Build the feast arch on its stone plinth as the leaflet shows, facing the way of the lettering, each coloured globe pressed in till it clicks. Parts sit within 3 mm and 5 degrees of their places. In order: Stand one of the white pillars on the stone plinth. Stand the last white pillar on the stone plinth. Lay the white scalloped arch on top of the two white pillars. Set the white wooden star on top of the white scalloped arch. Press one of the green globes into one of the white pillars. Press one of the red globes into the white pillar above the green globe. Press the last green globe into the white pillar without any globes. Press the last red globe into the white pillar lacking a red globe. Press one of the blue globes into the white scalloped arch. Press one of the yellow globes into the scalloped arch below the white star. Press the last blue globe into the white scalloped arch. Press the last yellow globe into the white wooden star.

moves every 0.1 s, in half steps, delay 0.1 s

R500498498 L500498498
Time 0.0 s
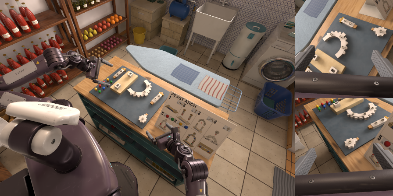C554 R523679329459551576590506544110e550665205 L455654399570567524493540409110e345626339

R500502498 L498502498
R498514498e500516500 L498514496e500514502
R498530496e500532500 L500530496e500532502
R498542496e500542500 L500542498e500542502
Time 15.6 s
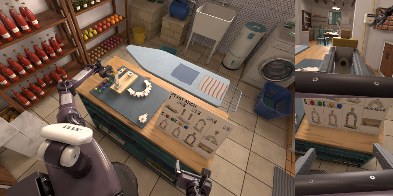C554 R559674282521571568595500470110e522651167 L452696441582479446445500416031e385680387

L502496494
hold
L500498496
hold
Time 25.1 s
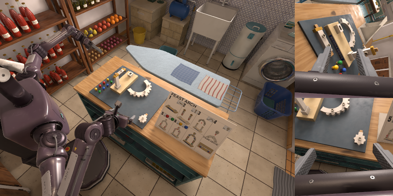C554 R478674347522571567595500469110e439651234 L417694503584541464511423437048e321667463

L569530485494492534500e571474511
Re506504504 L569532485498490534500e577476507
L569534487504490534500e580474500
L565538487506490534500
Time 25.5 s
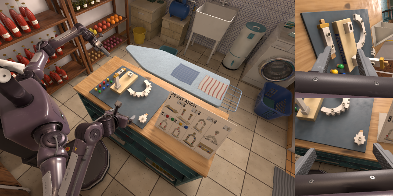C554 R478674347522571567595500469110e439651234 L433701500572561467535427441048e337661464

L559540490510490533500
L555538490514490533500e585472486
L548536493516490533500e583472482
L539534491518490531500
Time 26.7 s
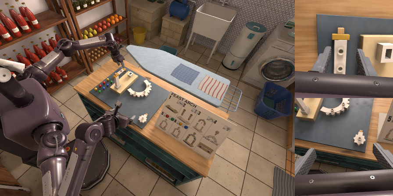C554 R478674347522571567595500469110e438651233 L454723494518598512580492441048e376650452

L496534496507496510500
L498538500
L498524502502500500500
hold
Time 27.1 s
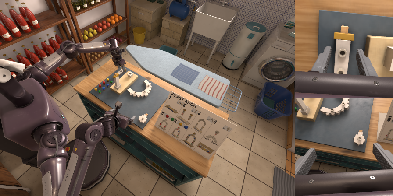C554 R478674347522571567595500469110e439652233 L454730494512598517582500443048e379652450

hold
hold
hold
L496500498
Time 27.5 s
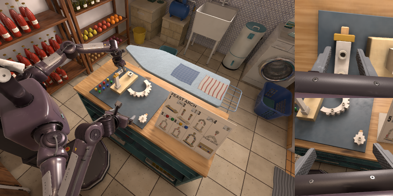C554 R478674347522571567595500469110e438652233 L454730494512598517582500443048e379652451

L496508498
L496520502
L496526502498500500500
L496524502
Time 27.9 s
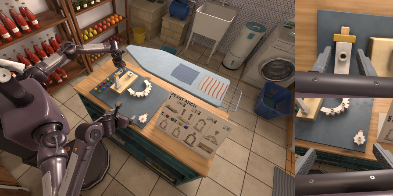C554 R478674347522571567595500469110e439652233 L454734494512598517582500443048e380655450

L498520500
L498518500
L496512500
hold
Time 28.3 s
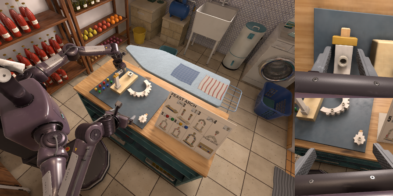C554 R478674347522571567595500469110e438652233 L454738494512598516582500443048e380657450

L496500500
hold
L498498498500500500460
L498498498500500500460
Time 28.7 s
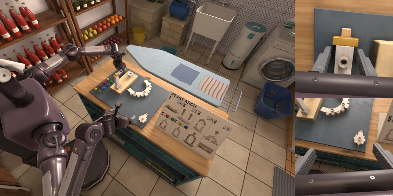C554 R478674347522571567595500469110e438652233 L454739494512598517582500443048e381657450

L496498498500500500460
hold
hold
L496500500500500498467
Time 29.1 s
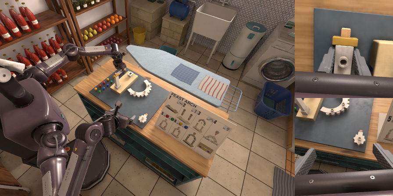C554 R478674347522571567595500469110e438652233 L454738494512598517582500443031e381657450

hold
hold
L496494498
L498482498
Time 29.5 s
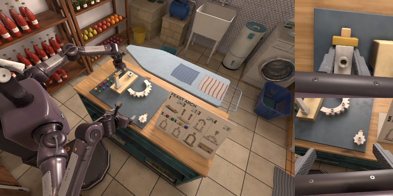C554 R478674347522571567595500469110e439652233 L454738494512598516582499443031e380657451

L498470500
L498462498
L496456496
L496456496
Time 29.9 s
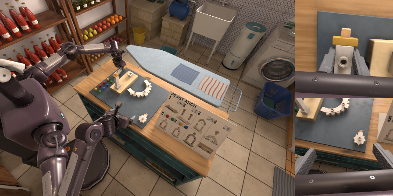C554 R478674347522571567595500469110e438652233 L454731494513598517582499443031e379653450

L496466498
L498484498
hold
hold
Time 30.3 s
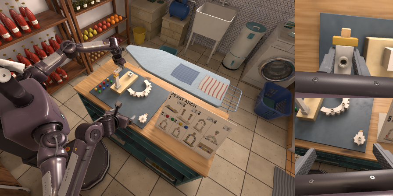C554 R478674347522571567595500469110e439652234 L455726494512598516582499443031e380651450

hold
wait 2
L492498501
hold
L494500500
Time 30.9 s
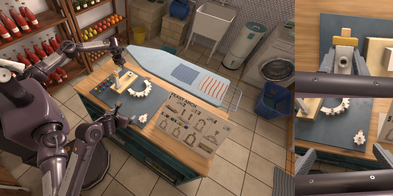C554 R478674347522571567595500469110e438652233 L454726495512598517582499443031e379651450

hold
hold
L506490500500508494500
L516484501499514486500
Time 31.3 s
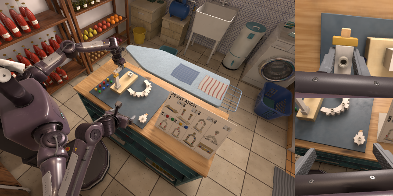C554 R478674347522571567595500469110e438652233 L454727495513598516581499442031e378651451

L522478502497520480500
L526474504496524476500
L528472504496526474500
L528472502496528472500
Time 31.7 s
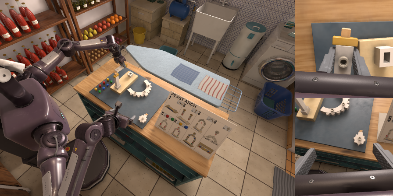C554 R478674347522571567595500469110e438652233 L460722496530595511570486430031e372650454

L528470500496528470500
L526472496498526472500
L524470494500526472500
L524470494500526470500
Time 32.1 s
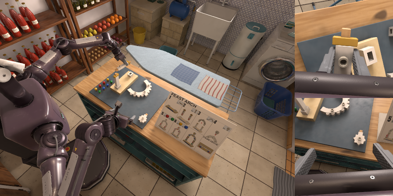C554 R478674347522571567595500469110e438652233 L467716496551586501549472418031e365652458

L522470494500524470500
L519470491500524470500
L517470489502524470500
L515470487502524468500
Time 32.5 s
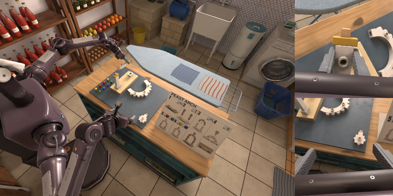C554 R478674347522571567595500469110e439652233 L472709494568573490525464410031e358655461

L513470485502522468500
L511470483502522468500
L509472481502522468500
L509472481504520468500
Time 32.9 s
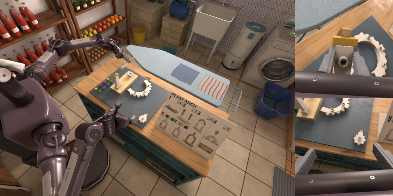C554 R478674347522571567595500469110e439652234 L476703491581555478500463407031e353660463

L507472479504520468500
L504472478504520466500
L502474478504518466500
L500474478504516466500
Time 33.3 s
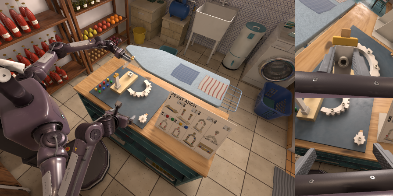C554 R478674347522571567595500469110e439652234 L477697487588534466477469408031e350666463

L498476476502516466500
L496478474502516464500
L496480476503516464500
L494484476503514464500
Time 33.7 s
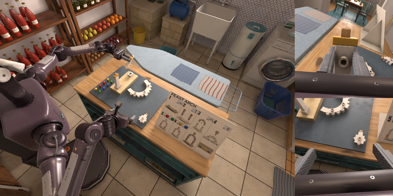C554 R478674347522571567595500469110e439652234 L477692482589512456459479411031e350674463

L494488476502512464500
L492492478500510464500
L493498482500510468500
L493506486500508472500
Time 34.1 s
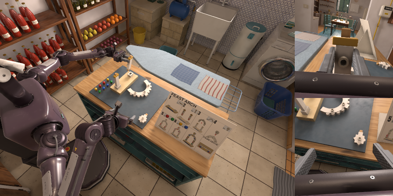C554 R478674347522571567595500469110e439652234 L477690477585489448447493415031e352684460

L495522490501504482500
L496532494
L496520496500500496500
L498506496500500498500
